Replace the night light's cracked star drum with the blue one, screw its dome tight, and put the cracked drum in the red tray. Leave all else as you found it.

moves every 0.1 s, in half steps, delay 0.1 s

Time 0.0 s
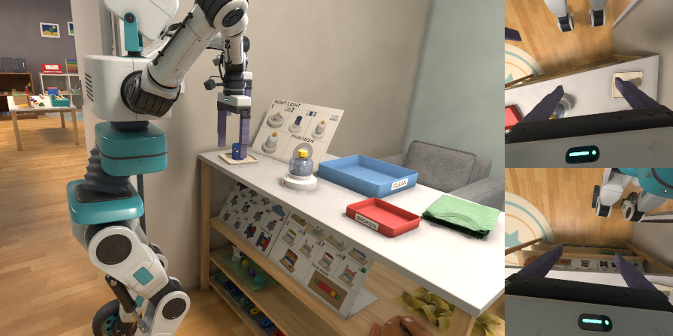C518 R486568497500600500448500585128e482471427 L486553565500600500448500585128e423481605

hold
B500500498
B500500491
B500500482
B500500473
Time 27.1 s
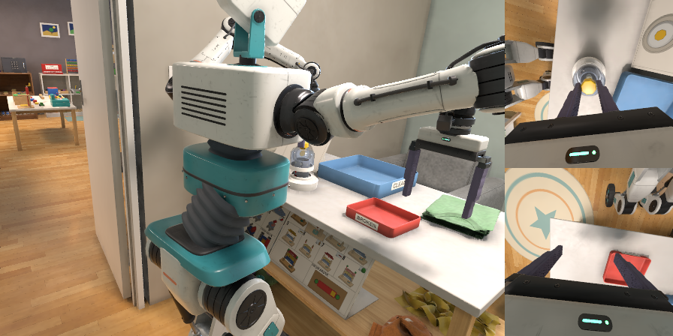C518 R611574426500600500440500580128e582498357 L551573547500600500552500585038e481478554

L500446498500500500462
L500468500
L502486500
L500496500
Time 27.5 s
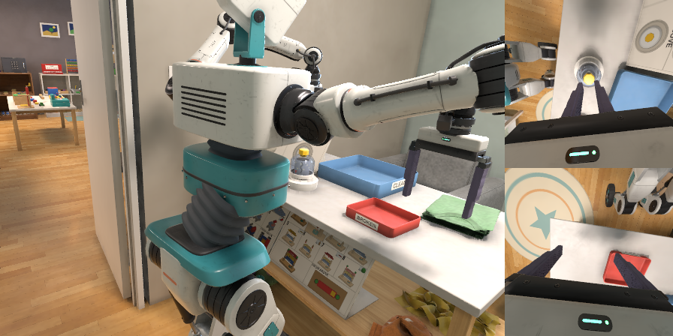C518 R611574426500600500440500580128e582498357 L551560547501600500552500585022e478474552

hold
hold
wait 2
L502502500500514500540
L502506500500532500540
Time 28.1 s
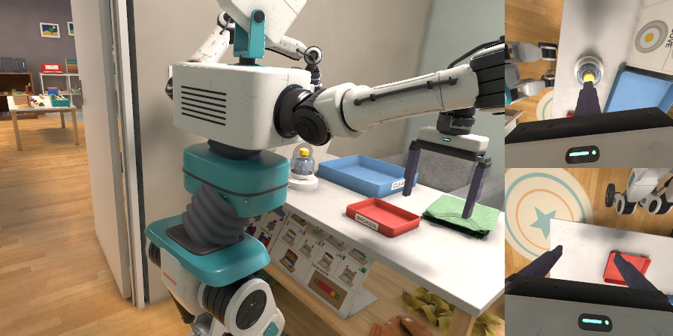C518 R611574426500600500440500580128e582498357 L551560547500600500552500585000e478474552

L500510500500554500540
L500512500500574500540
L500514500500586500540
L502514498500590500532
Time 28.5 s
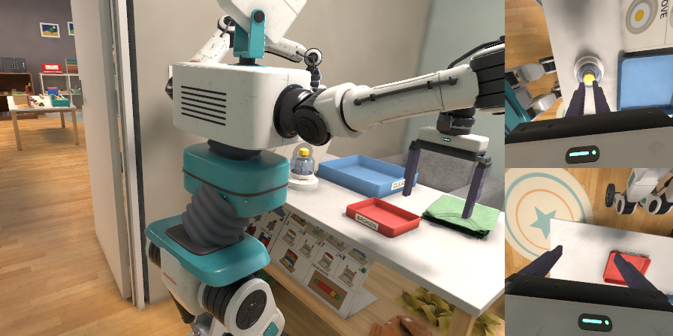C518 R611574426500600500440500580128e582498357 L551561547500600500577500564019e478477555

L502516498502592500500
L502516500502592500500
L500516498500592500500e502522514
L500518498500588500500e500520512
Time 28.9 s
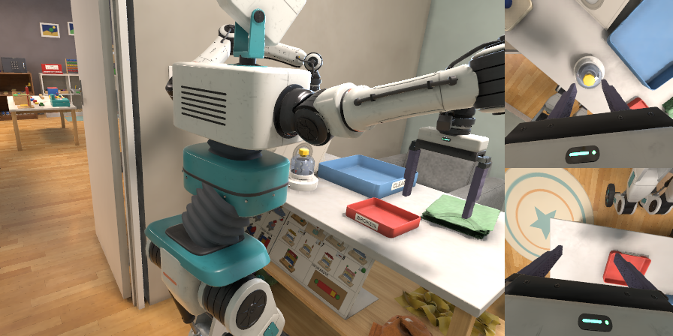C518 R611574426500600500440500580128e582498357 L551565547500600501600500491062e479484559

L502530500500570500500
L500544500500548500500
L500550500498526500500
L500548500500510500500
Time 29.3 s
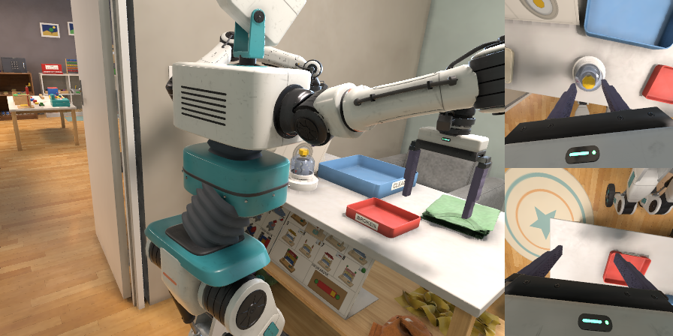C518 R611574426500600500440500580128e582498357 L551572546500600500581500441062e480489562

L500534500
L500518498500500498460
L500506500500498498460
L500502502500498500460
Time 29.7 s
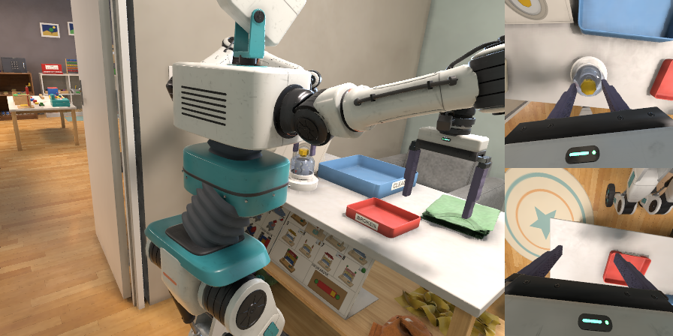C518 R611574426500600500440500580128e582498357 L551580546500600500578500437062e481493563

hold
L500500500500500500460
L500500500500500500463
hold
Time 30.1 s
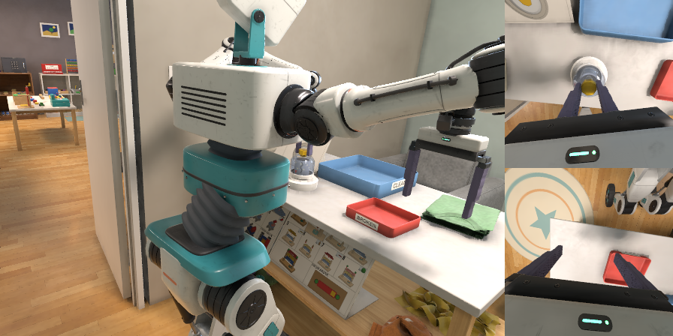C518 R611574426500600500440500580128e582498357 L551580546500600500578500438037e481493563

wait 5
L500498500500478500500
L500498500500454500500
L500498500500428500500
L500498498500408500500e506476485
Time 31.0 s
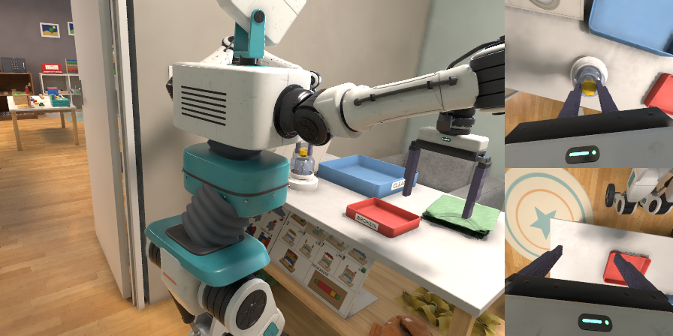C518 R611574426500600500440500580128e582498357 L551580546500600500591500458036e481492563

L500498498500400500500
L500498500500398500500
L500498500500398500500
L500496500500402500500
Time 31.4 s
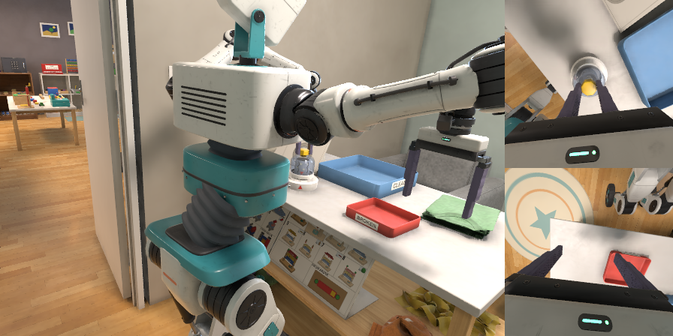C518 R611574426500600500440500580128e582498357 L551580546500600500594500533036e482487560

L500496500500420500500
L502496500500444500500
L500490500500470500500
L500482500
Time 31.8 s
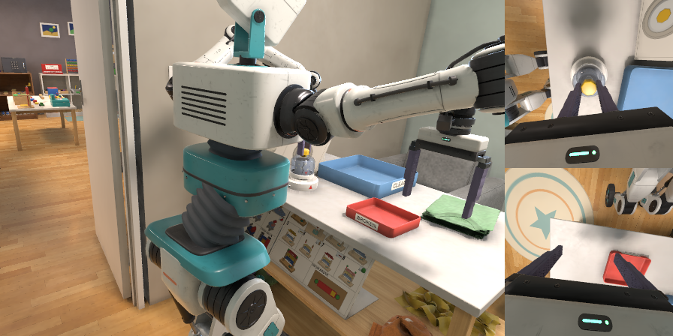C518 R611574426500600500440500580128e582498357 L551580546500600500564500577036e483484557

L500460500
L502440498
L498432498
L498432500
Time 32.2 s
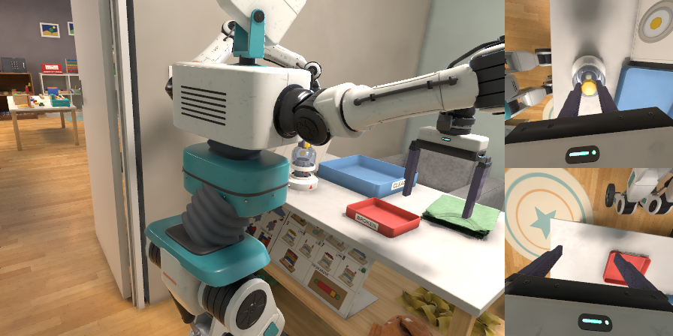C518 R611574426500600500440500580128e582498357 L551570546500600500563500578036e481480556

L498446500
L500468500
L500486500
L500496500
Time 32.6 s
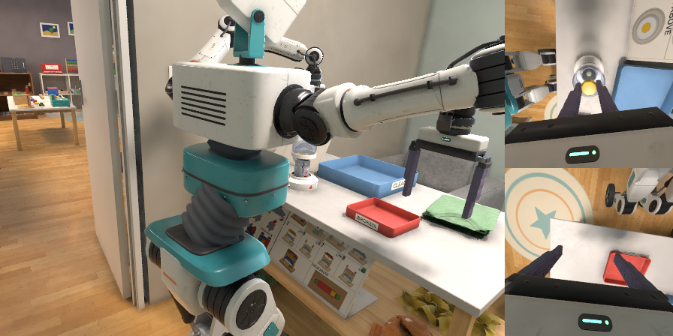C518 R611574426500600500440500580128e582498357 L551560546500600500563500578036e478477554

hold
hold
L493500509500504500500e494496501
L483500522500508500500e483498506
L471500539500516500500
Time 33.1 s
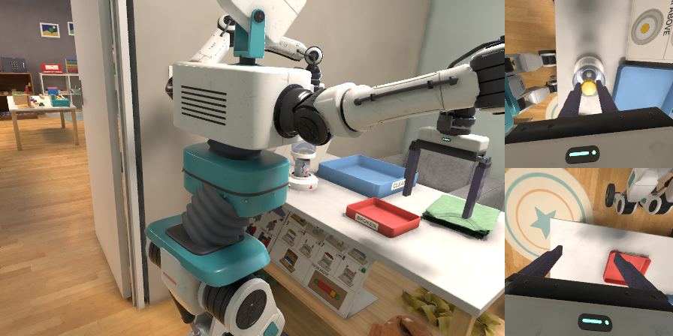C518 R611574426500600500440500580128e582498357 L550560548500600500565500576036e478476554

L459502553500524500500
L447504566500528500500
L440504573500532500500
L440506573500534500500e438538541
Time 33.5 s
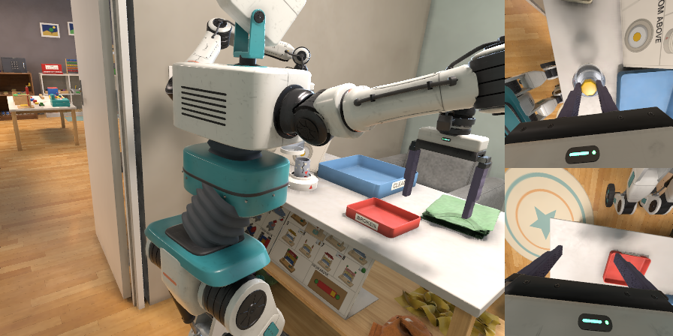C518 R611574426500600500440500580128e582498357 L542560558500600500576500565036e468478560

L443514571500534502500e443542537
L450530564502534502500
L457546555502534500500
L467566540500530500500e471548525
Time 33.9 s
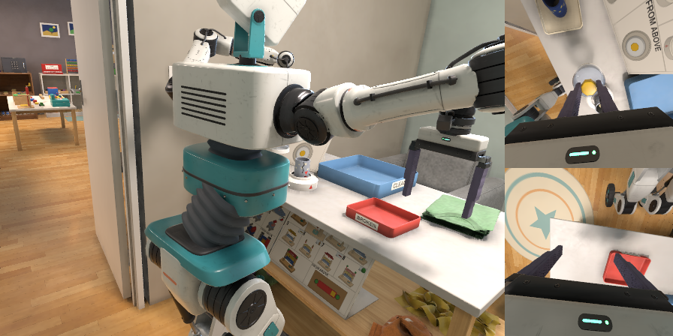C518 R611574426500600500440500580128e582498357 L528566575500600500592500540036e455487567

L478578530500524500500e481556526
L486580518502516500500
L493572509500508500500
L498554504
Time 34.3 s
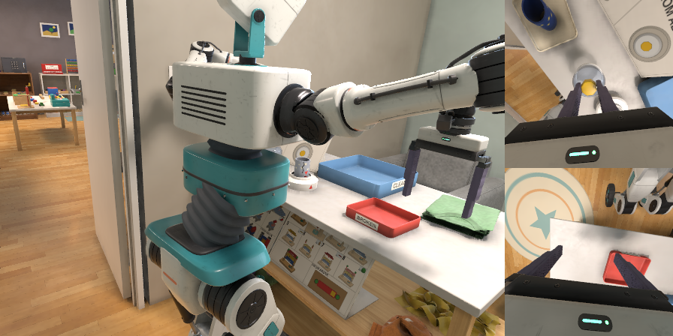C518 R611574426500600500440500580128e582498357 L523583581500600500597500524036e451497572

L500538502
L500522500
L500512500502500500540
L500504500500500500540
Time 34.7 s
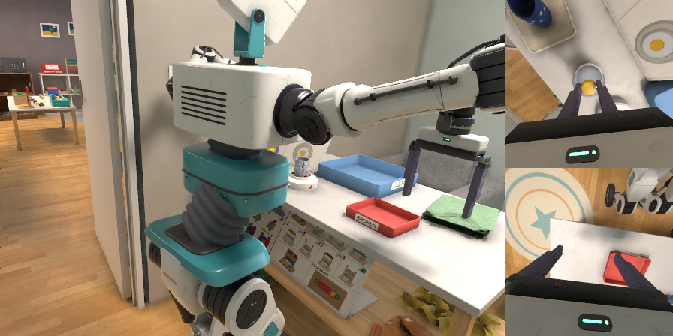C518 R611574426500600500440500580128e582498357 L523590582500600500597500524036e452501574

L500500498500500500540
L500500500500500500540
L500500500500500500535
hold
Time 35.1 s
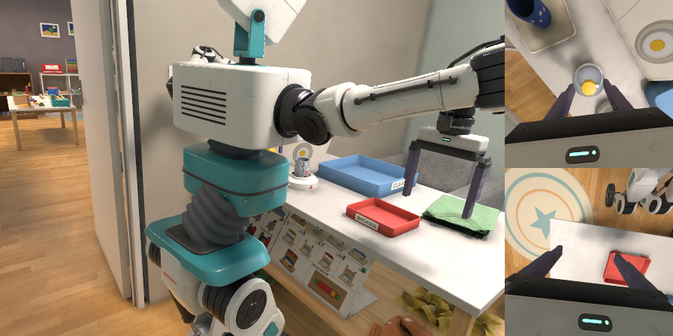C518 R611574426500600500440500580128e582498357 L523591582500600500597500524077e452501574

hold
hold
hold
hold
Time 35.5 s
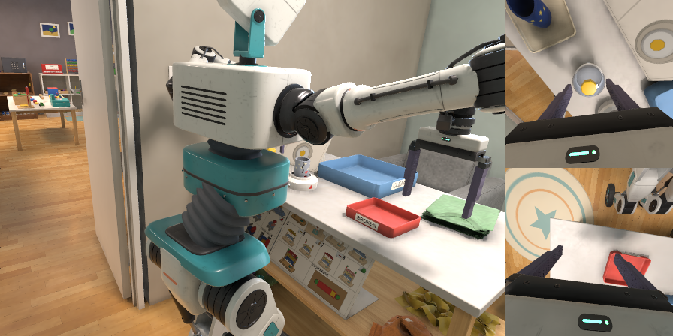C518 R611574426500600500440500580128e582498357 L523591581500600500597500524084e452502574

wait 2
L500488500
L500474500500502500500
L502460496498512500500
L503454490496526500500
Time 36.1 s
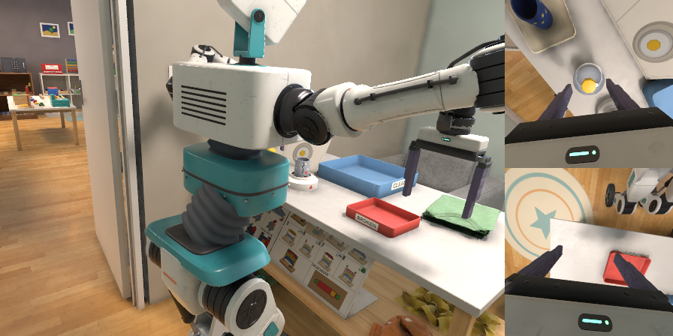C518 R611574426500600500440500580128e582498357 L523588581500600500597500523084e451501573

L508460485494546499500
L509470479492564501500
L509482473490578503500e520498499
L512488471489584505500
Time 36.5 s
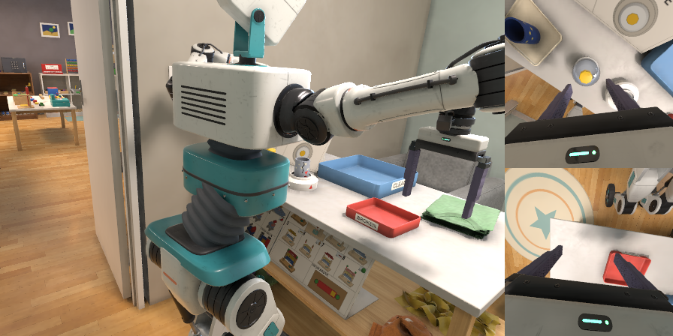C518 R611574426500600500440500580128e582498357 L524579578499600496599500489084e451499573

L510490471489586505500
L507494473489588507500
L507496473491588509500
L509496475493588509500
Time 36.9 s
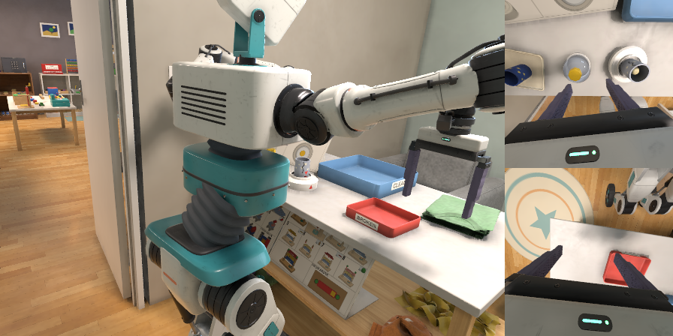C518 R611574426500600500440500580128e582498357 L527577571489599491565500424084e459500573

L509498475495588511500e550496488
L509502477497588512500e552492484
L511502479500588512500
L511500479500588512500
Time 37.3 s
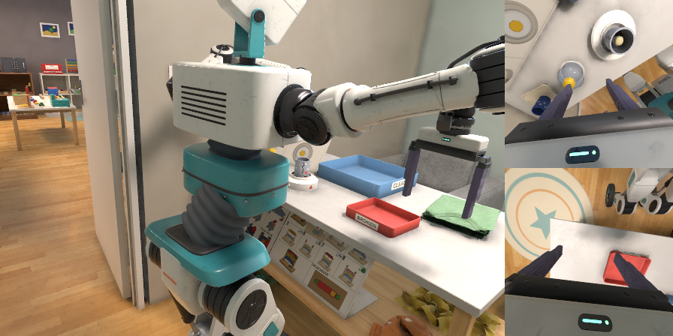C518 R611574426500600500440500580128e582498357 L529577566476597500502500400084e470500570

L513500479503586510500
L514500482505586511500
L514500482507588509500
L517500480507588507500e514484488
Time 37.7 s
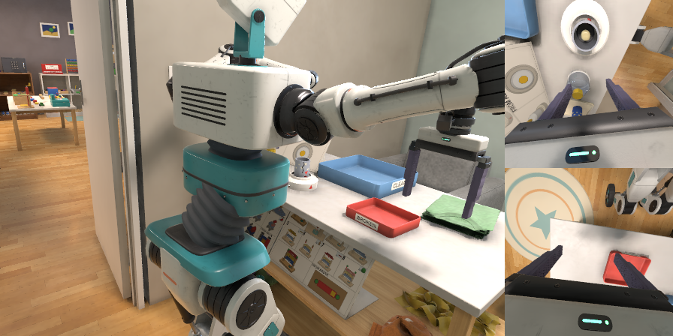C518 R611574426500600500440500580128e582498357 L532577562473595518446500416084e478499567

L521500480509586507500
L523500479511586505500
L523500479512588503500
L523502479510588501500
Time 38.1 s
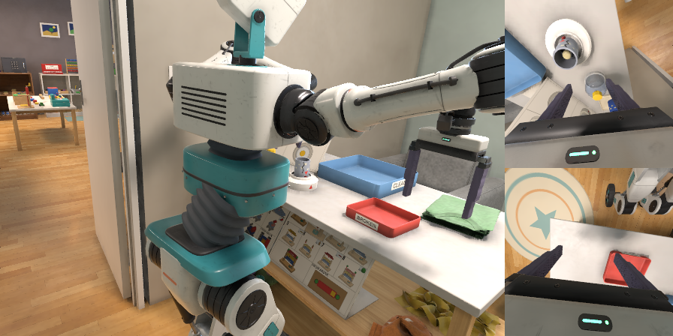C518 R611574426500600500440500580128e582498357 L537577557491591541402501478084e480496565

L523506477510586499500
L525510475510586497500e466496512
L526512473511586495500e456500517
L522514472511586493500e445512521
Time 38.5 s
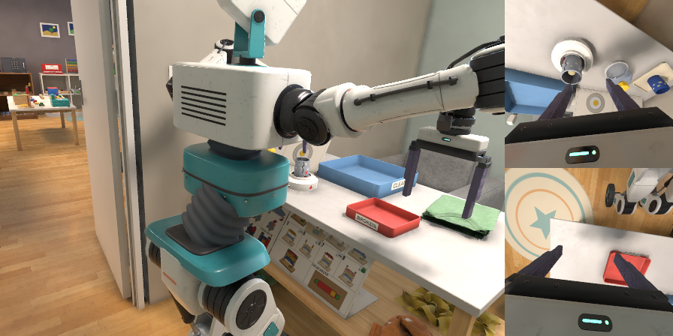C518 R611574426500600500440500580128e582498357 L542578551523587544411500545084e474495567

L520514472507580493500
L517512474505568495500
L512508481504548497500
L507504489502528496500
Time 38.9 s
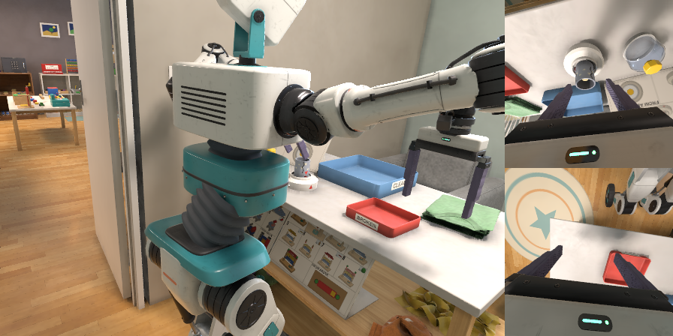C518 R611574426500600500440500580128e582498357 L546581546548583529449500586084e462498572

L503504494500514498500
hold
L500500500500502500500
hold
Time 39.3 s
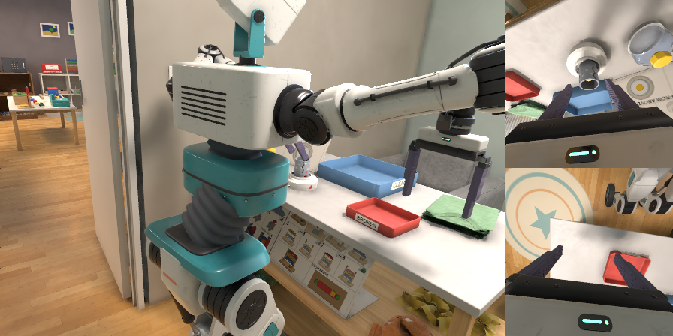C518 R611574426500600500440500580128e582498357 L547581544552582524458500591084e458500573

hold
L506510503
L513520508
L523536511
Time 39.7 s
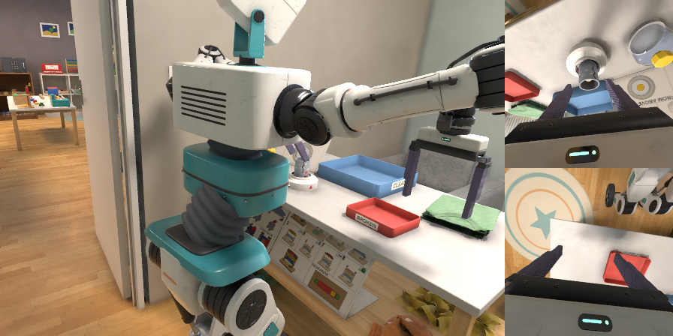C518 R611574426500600500440500580128e582498357 L548583545552582524458500591084e458501573

L531546514
L529546514
L523538511e522518501
L515524506e518512498
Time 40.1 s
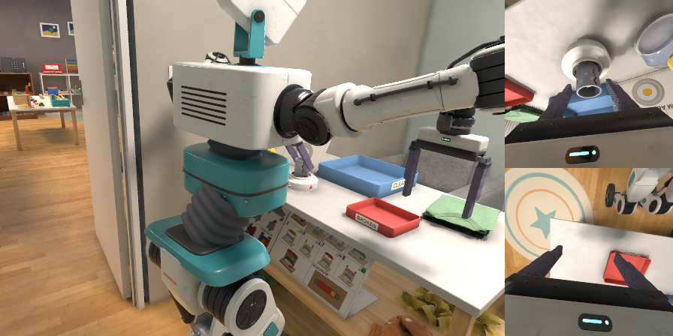C518 R611574426500600500440500580128e582498357 L554592548552582524458500591084e464506574

L508512503e506506501
Le504502499
hold
hold
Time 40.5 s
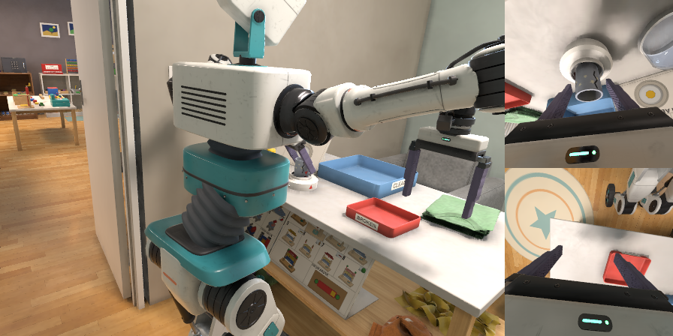C518 R611574426500600500440500580128e582498357 L556595549552582524458500591084e466508573

L500500500500500500464
hold
hold
hold
hold
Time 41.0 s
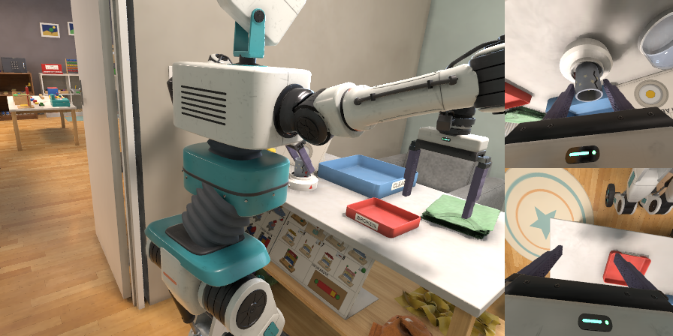C518 R611574426500600500440500580128e582498357 L556595549552582524458500591061e466508573

hold
hold
L500500500500500500492
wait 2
L500494500
L500482500
L500462500
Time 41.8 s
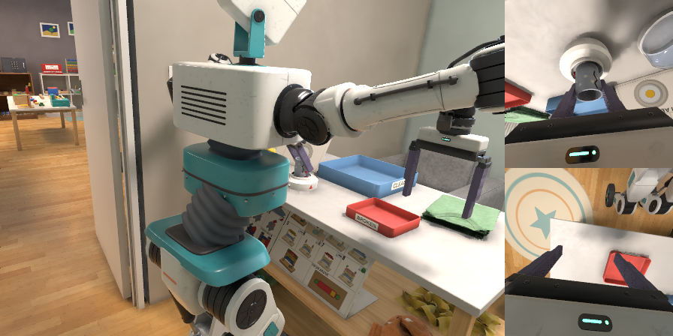C518 R611574426500600500440500580128e582498357 L556594549552582524458500591054e466507573

L502444498
L508432487500502500500
L518428472500506500500
L530444451500510500500
